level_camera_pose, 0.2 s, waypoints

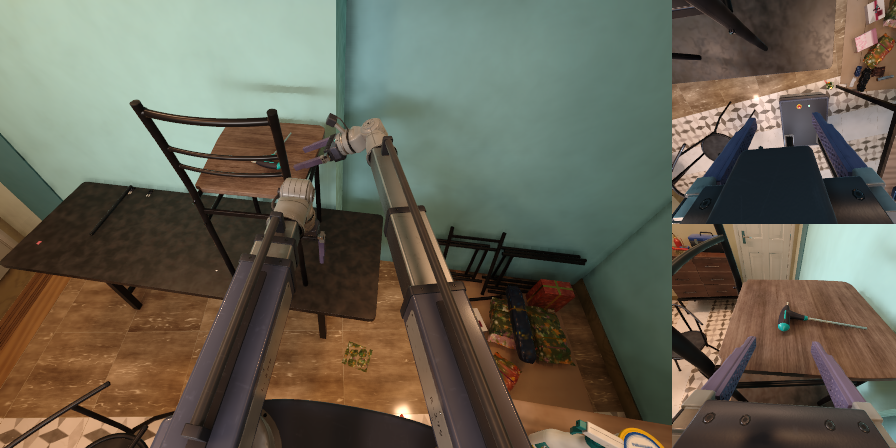R -101 574 771, -85 48 20, 23 0 97, 80. L -83 697 490, 0 100 0, 99 0 -15, 80. Camera 1878, 0 75 66, 100 0 0
R475644443415548520523500597080 L479674372500600500599500485080

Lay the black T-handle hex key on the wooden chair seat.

R489643439415548520523500597080
